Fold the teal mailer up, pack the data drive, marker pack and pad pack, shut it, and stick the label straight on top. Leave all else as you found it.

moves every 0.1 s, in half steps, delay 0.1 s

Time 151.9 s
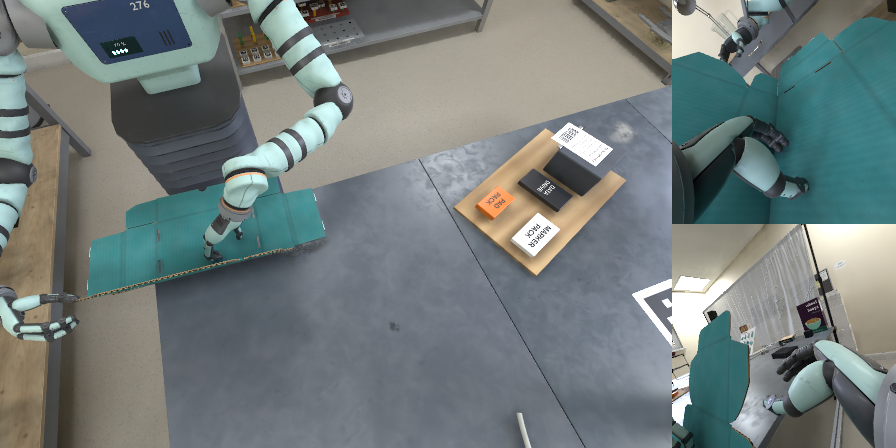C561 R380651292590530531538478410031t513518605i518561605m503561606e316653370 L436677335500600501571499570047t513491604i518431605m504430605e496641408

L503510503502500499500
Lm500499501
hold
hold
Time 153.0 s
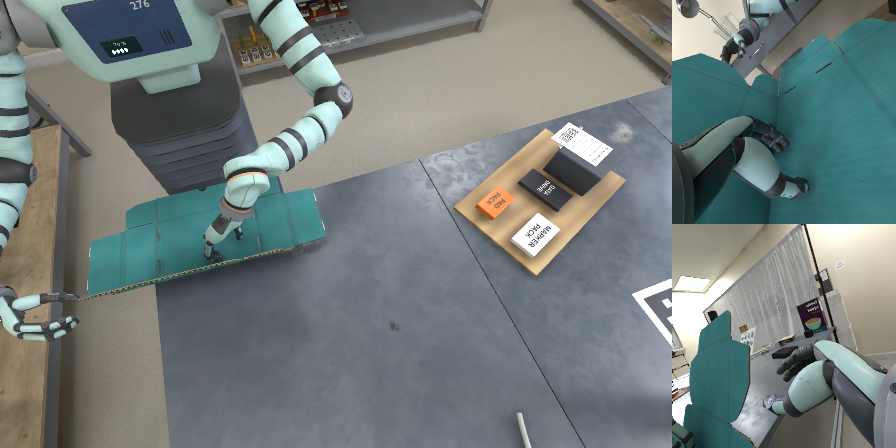C561 R380651292590530531538477410031t513518605i518561605m503561606e316652369 L436677335499600500571501570047t513491604i518431606m504431605e496641409

R501500498476490504500t500505500i500495500m500494500 Li501498500
R503502497471488506500t500505500i500494500m500494500 Li501497500
R503506497469488506500t500504500i500494500m500494500
R503508497469488506500t500504500i500494500m500494500 L503510503
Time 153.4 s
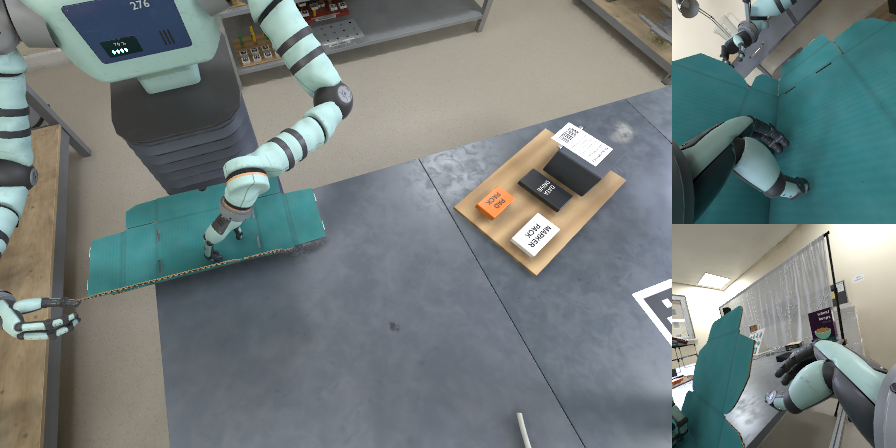C561 R380652291587539531546463419018t513523605i518554606m503554606e318652367 L436677335499600500571501570047t513491604i518431606m503431605e496641409

R503508497471488506500t500504500i500494500m500495500
R501512498471488508500t500505500 Lm500498501
R502514499469488508500t500505500
R504516499469488506500t500503499i500497499m500498499
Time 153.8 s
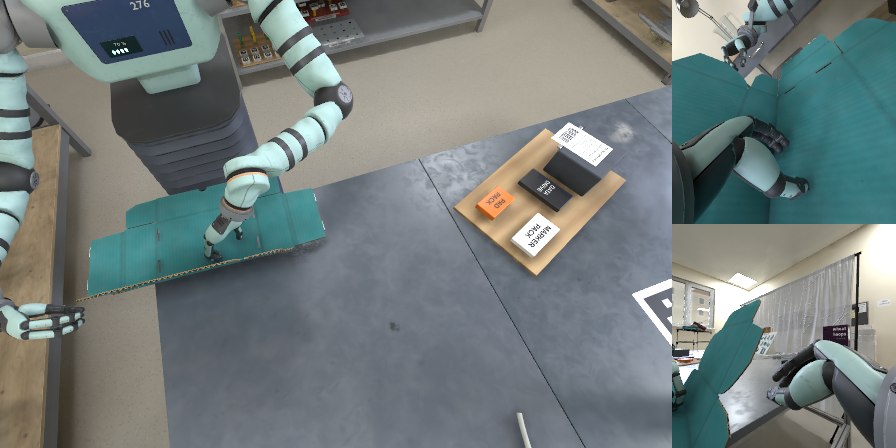C561 R380655291582549529554450432008t513528605i518549606m503548606e321650364 L436677335499600500571500570048t513491604i518431606m504431605e496641409

R504516501471488506500t500508497i500493498m500496498 Lm499498501
R502518501471490508500t499501500i500499500m500500499
R500518500469490508500i500502501
R501518502471488506500i500503501m500502501 Li500497499
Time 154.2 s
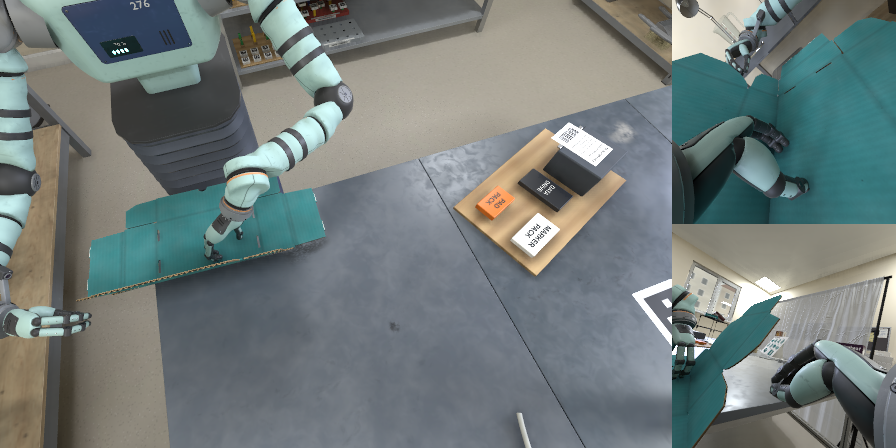C561 R381661290577560522562438453000t513533604i518545605m503546604e324649361 L436677335499600500571500570048t513491604i518431605m504430605e496641409

R502520501471488506500
R502520501469488508500 L501512502t499500501
R505522503469488508500 Li500500501
R513528511471488508500 Li500502501m499497502
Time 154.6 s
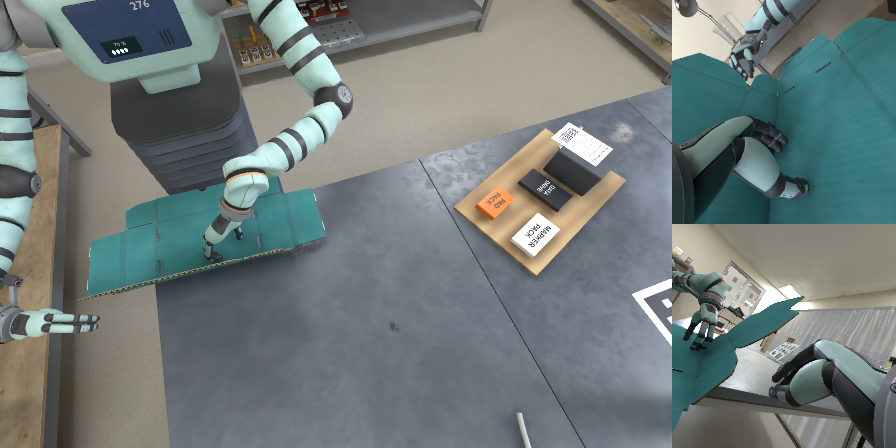C561 R381665290573567515568433472003t512531604i518547606m503547605e326648359 L436677335500600500571500570049t513492604i518428605m503431605e496641409

R524530520471488508500
R534534528471488508500 Li500503500
R538534533472488505500 Lm500496502
R520520530482494503500 L503510503i500503500
